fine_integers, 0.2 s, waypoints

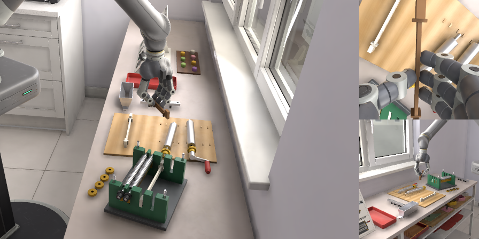R 431 428 188, 4 8 -100, 53 84 9, 1, tips 0 -16 174, 30 9 178, 0 9 178, -30 9 177. Base. Camera 961 -597 858, -32 78 -54, 89 44 10
43146,42844,18752,8662,30001,1324,136,0,-1568,17434,3034,866,17788,0,898,17764,-3034,942,17728,0,0,0

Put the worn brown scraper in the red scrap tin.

40625,46554,18435,6836,30547,1763,0,0,-833,17116,3034,341,17577,0,372,17560,-3034,538,17546,0,3,1
